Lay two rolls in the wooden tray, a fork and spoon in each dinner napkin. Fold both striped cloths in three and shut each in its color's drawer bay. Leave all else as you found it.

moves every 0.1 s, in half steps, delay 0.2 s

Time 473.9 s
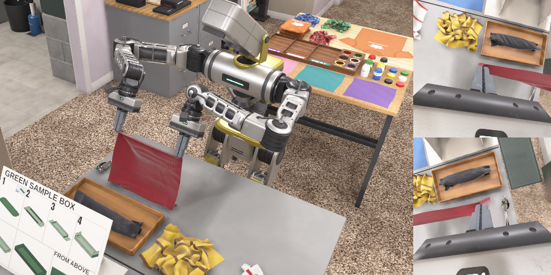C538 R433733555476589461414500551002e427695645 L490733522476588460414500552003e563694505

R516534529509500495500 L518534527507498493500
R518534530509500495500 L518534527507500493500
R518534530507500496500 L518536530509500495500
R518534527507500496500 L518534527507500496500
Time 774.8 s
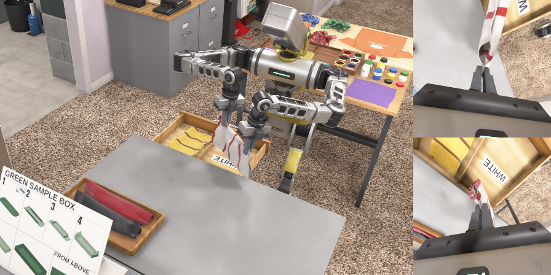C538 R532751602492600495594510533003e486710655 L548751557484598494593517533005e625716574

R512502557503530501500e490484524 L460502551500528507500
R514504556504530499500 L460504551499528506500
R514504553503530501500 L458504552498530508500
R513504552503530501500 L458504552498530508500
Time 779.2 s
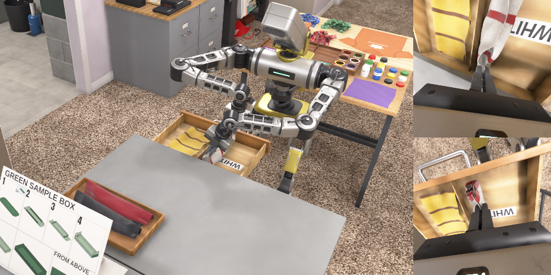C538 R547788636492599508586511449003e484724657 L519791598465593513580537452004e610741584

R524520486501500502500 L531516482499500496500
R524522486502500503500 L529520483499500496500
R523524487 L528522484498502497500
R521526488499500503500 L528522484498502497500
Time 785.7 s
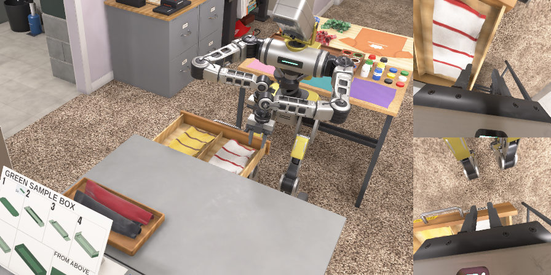C538 R574788659504600508588500452024e503728677 L571780605495600496594504467045e646730600

R468518531508500494500 L567468474499468498511
R466522532508500494500 L569472480500466500500
R466524532510500493500 L572476488503466501511
R468528531509502496500 L572478495503466501500e569484499
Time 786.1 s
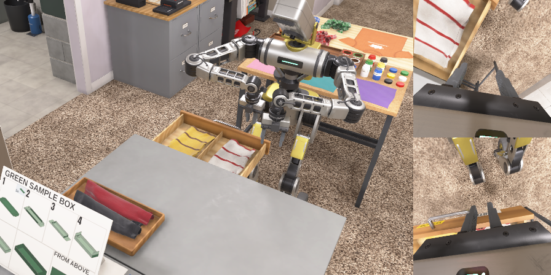C538 R566792666509599515588499452024e496730689 L586773599497600495600503491066e659727598

R467530530508502497500 L569482499501466502510e567484503
R466532528505500497500 L566484501501466502500e565494507
R465532526503500498500 L563488504503466501510
R465530526 L559492501503466498500
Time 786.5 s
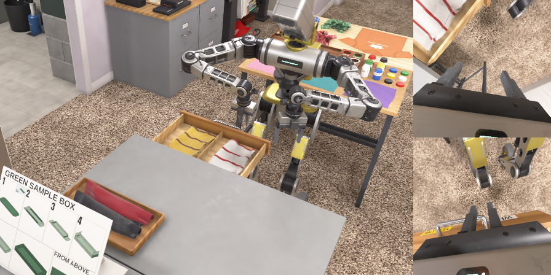C538 R559798673513597520587499451024e492732700 L602769599496600495598505518087e675725599

R465530523 L556494501503466498509
R467530522 L554496502506466498500
R468530521e494494538 L550496503506468498504
R472524516 L537496504505474497500
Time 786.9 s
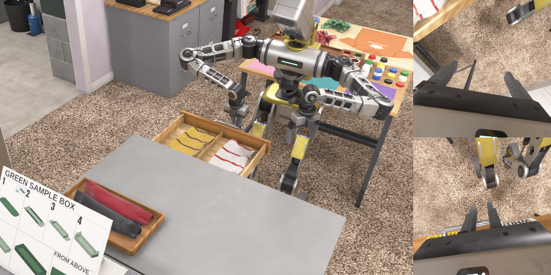C538 R551805678513597521587499451024e490733711 L614767599498600497590503543106e686725602

R479518512 L524498503503480498500
R490510507 L513500501
L506500501502498499500
hold
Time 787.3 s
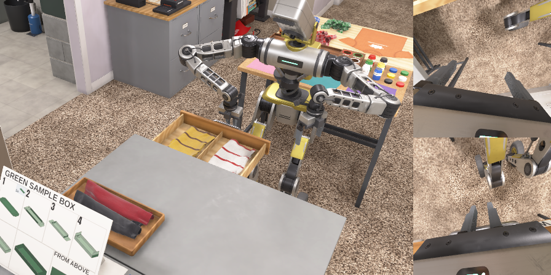C538 R547809681513597521587499451024e490733716 L620767600499600500583501556110e692724604

hold
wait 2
R501500497
hold
hold
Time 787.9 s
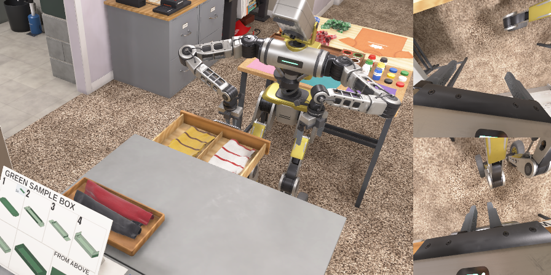C538 R547809681513597521587499451024e490733715 L620767600500600500583500556110e691724604

hold
R494500492498500501500
R489502481
R482502469497500502500
R476502461495500503500
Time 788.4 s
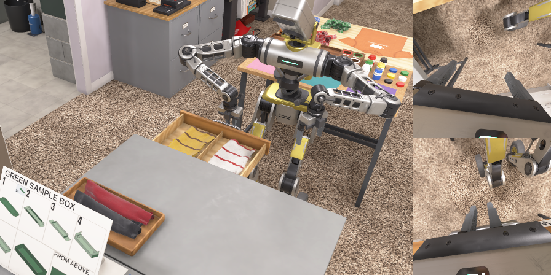C538 R546809679512597520587499451024e490733715 L620767600500600500583500556110e691724604

R473502456493500504500
R473502456493500504500
R473502456493500504500
R473502456492502506500
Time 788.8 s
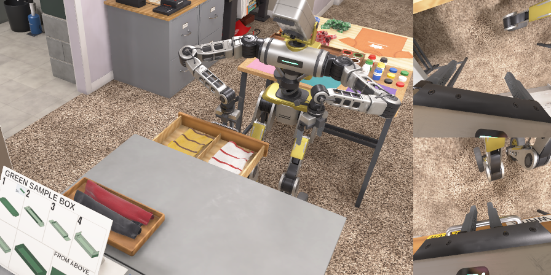C538 R542810671510598517587499451024e490732712 L620767600500600500583500556110e691724604

R473500456492502506500
R473500456492500506500
R474500455492500506500
R475500456491502504500
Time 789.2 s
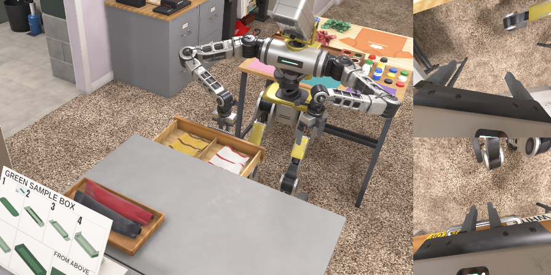C538 R536810662507599512587500451024e490732709 L620767600500600500583500556110e691724604

R475500456491502504500e502492484
R474500455492500506500
R474500455492500506500
R475498456492500506500
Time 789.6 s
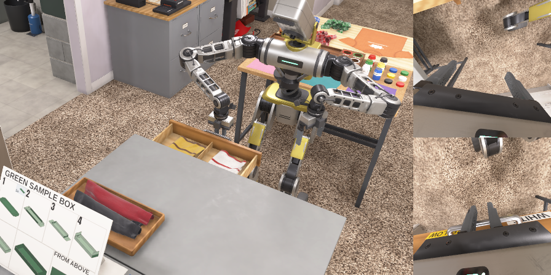C538 R531810653503600505587500451024e491731705 L620767600500600500583500556110e691724604

R477498458492500506500
R475498456492500503500
R475498456492502503500
R475498456493502504500
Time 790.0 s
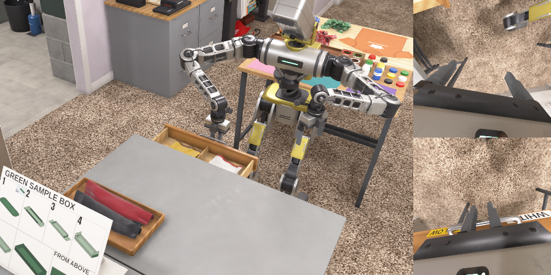C538 R526810643499600500588501452024e492732702 L620767600500600500583500556110e691724604

R475500456493500504500
R475500456492500503500
R477500458494500502500
R477500458495500503500
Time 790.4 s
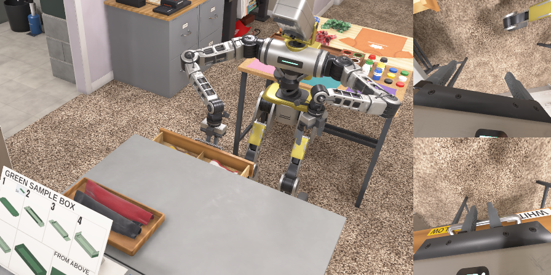C538 R520810634497600495587501451024e493732698 L620767600500600500583500556110e691724604

R477500458493502504500
R475498459493502504500
R475498459495500503500
R475498456494500502500e509496474
